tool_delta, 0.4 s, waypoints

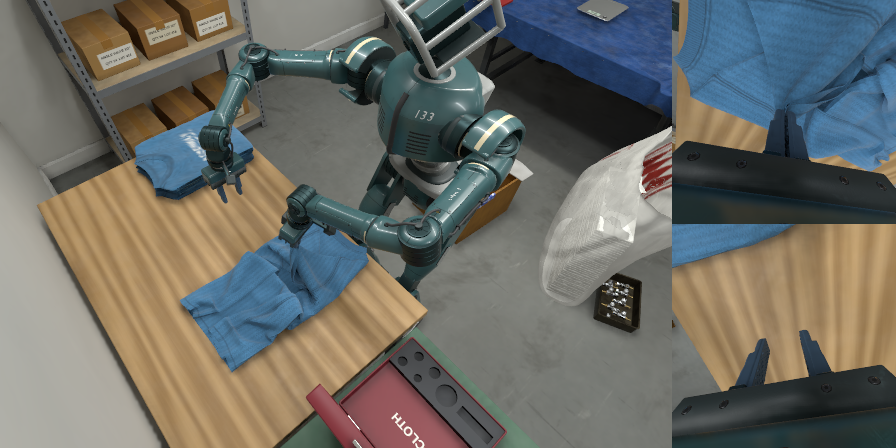R -307 941 824, 2 100 -3, -76 0 -65, 40. L -112 974 675, -16 98 10, -54 0 -84, 2. Base. Camera 1871, 0 80 60, 100 0 0

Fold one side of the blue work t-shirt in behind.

R487512500500500500500 L487494537499501495498
